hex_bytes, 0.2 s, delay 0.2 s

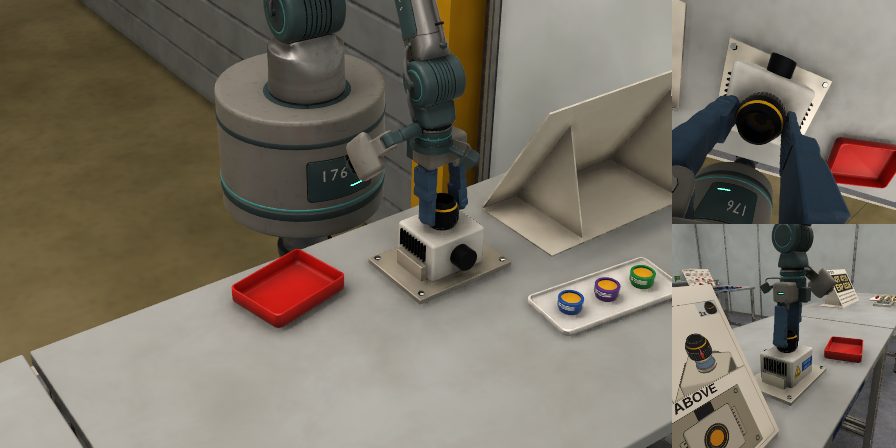R 143 970 1532, 0 100 0, -79 0 -62, 55. Base. Camera 1082, -1 54 84, 100 1 0

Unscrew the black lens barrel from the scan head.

8207FF7FA7FA7F56E07EB800800800
